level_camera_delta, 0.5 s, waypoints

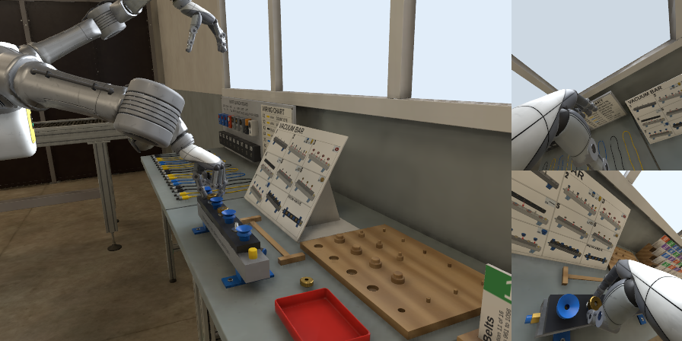R -136 318 1020, 0 100 1, 98 0 -22, 11, tips 15 31 133, 16 69 135, 7 47 70, -11 45 62. L -158 -91 1338, 0 100 0, -84 0 -54, 104, tips 9 10 133, 25 -112 135, 6 -113 135, -11 -113 131. Camera 415, -1 24 97, 100 5 0

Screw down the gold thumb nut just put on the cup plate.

R498500500498533500489t500508498i502489497m500501498r500502499 L499500500500500500500
